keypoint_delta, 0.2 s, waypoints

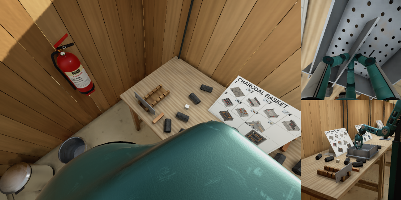R 406 773 180, 3 100 1, -73 3 -68, 3, tips 0 -14 153, 6 4 153, -7 4 151. Base. Camera 850, 0 86 52, 100 0 0

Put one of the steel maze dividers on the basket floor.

R499503500503499503496499497t500499499i500501500m499501499
